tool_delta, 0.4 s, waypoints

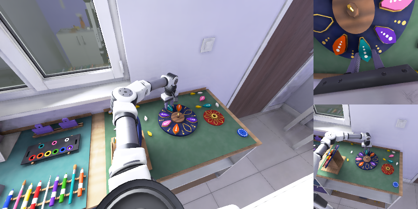R 86 630 616, 0 100 0, -85 1 -53, 35. Base. Camera 1438, 0 71 71, 100 0 0

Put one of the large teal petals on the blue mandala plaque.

R499498511500500500490
